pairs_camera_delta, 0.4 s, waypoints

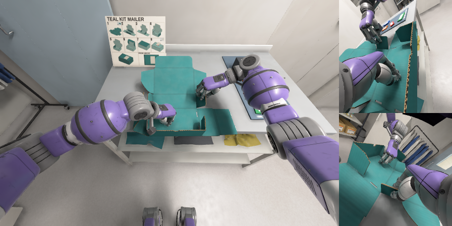R 157 -76 596, -29 47 83, -95 -4 -31, 1, tips 15 36 124, 21 49 125, 4 53 125, -13 52 122. L -11 47 569, -3 54 84, -83 46 -32, 0, tips 14 -45 123, 23 -46 124, 5 -46 122, -10 -43 56. Base. Head 0 54. Camera 1327, 0 -58 -81

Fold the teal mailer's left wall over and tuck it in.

R: position x=+0 y=+0 z=+0 grip=-1 thumb thumb_x=+2 thumb_y=+22 thumb_z=-8 index index_x=-1 index_y=-11 index_z=-4 middle middle_x=+0 middle_y=-3 middle_z=-2 ring ring_x=+0 ring_y=-3 ring_z=-2 | L: position x=-1 y=+6 z=+4 rotation rx=-0.5 ry=-0.2 rz=+0.1 thumb thumb_x=+6 thumb_y=-34 thumb_z=-21 index index_x=-5 index_y=+13 index_z=-7 middle middle_x=-1 middle_y=+13 middle_z=-8 ring ring_x=+0 ring_y=+0 ring_z=+1 | base forward=+0 left=+0 turn_left=+0.0 | head pan=+0.1 tilt=+0.0
